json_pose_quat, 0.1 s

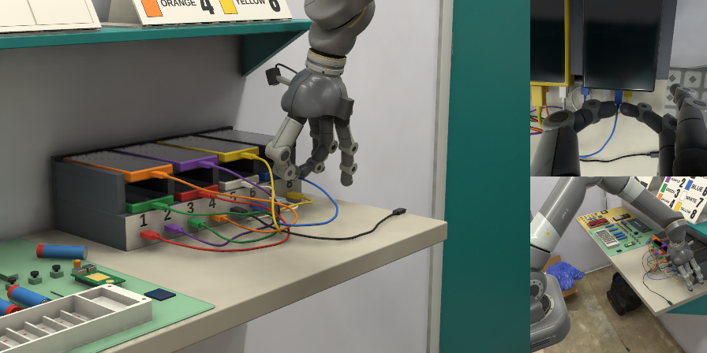R 714 100 58, 26 5 -96, 6 -100 -3, 4, tips 0 -16 158, 30 94 177, 0 12 161, -30 95 176. Camera -204 1061 352, 70 -68 -22, -70 -72 -1
{"arm": {"position": [0.714, 0.100, 0.058], "rotation": [0.021, -0.991, -0.029, -0.131], "gripper": 0.004, "thumb": [0.000, -0.016, 0.158], "index": [0.030, 0.094, 0.177], "middle": [0.000, 0.012, 0.161], "ring": [-0.030, 0.095, 0.176]}}

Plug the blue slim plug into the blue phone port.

{"arm": {"position": [0.719, 0.100, 0.059], "rotation": [0.022, -0.990, -0.029, -0.133], "gripper": 0.000, "thumb": [0.000, -0.009, 0.153], "index": [0.030, 0.095, 0.176], "middle": [0.000, 0.002, 0.155]}}
